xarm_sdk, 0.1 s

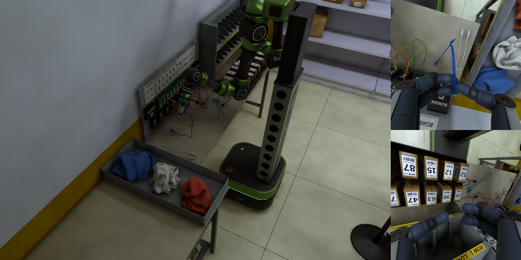R 299 -321 315, 11 46 -88, -24 87 43, 22, tips 0 -20 130, 12 18 131, -12 19 130. L 325 561 322, 20 -3 -98, -15 99 -6, 3, tips 0 8 127, 12 -13 130, -12 -12 131. Base. Camera -423 1809 1490, 35 -66 -67, -88 -48 1
right.set_servo_cartesian([299.3, -321.5, 314.6, 154.2, 11.7, -170.1])
right.set_gripper_position(146)
right.move_thumb(0.0, -20.0, 129.5)
right.move_index(11.5, 18.4, 130.6)
right.move_middle(-11.5, 19.1, 130.4)
left.set_servo_cartesian([324.7, 561.3, 322.1, -176.4, 11.0, -170.4])
left.set_gripper_position(20)
left.move_thumb(0.0, 7.5, 126.5)
left.move_index(11.5, -13.1, 130.4)
left.move_middle(-11.5, -11.9, 130.8)
base.move(0.0, 0.0, 0.0)

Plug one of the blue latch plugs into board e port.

right.set_servo_cartesian([299.2, -321.5, 314.6, 154.2, 11.7, -170.1])
right.set_gripper_position(145)
right.move_thumb(0.0, -20.2, 129.6)
right.move_index(11.5, 18.7, 130.7)
right.move_middle(-11.5, 19.2, 130.5)
left.set_servo_cartesian([277.6, 569.7, 385.9, -177.0, 10.7, -174.3])
left.set_gripper_position(0)
left.move_thumb(0.0, -0.7, 121.4)
left.move_index(11.5, -5.4, 126.2)
left.move_middle(-11.5, -2.4, 126.1)
base.move(0.1, 0.0, 0.0)
